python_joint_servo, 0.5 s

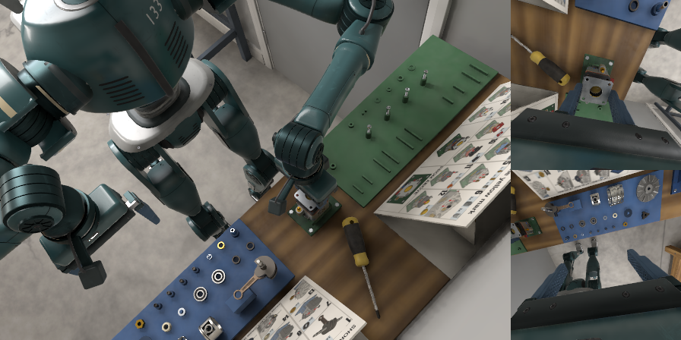R joints 95 57 -65 121 -71 113 -111, 348 -229 298, 0 0 -100, 0 -100 0, 110. L joints 73 26 -77 100 -104 98 -18, 440 70 105, 0 0 -100, -100 0 0, 49. Torso joints 481. Base. Camera 692 -94 888, -42 14 -89, 66 72 -20
right.servo_j([1.662, 0.989, -1.129, 2.119, -1.237, 1.977, -1.931])
right.gripper.move(0.110)
left.servo_j([1.280, 0.448, -1.346, 1.743, -1.815, 1.711, -0.319])
left.gripper.move(0.049)
torso.move(0.481)
base.move(0.000, 0.000, 0.000)

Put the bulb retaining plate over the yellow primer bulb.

left.servo_j([1.272, 0.450, -1.352, 1.737, -1.824, 1.699, -0.327])
left.gripper.move(0.040)
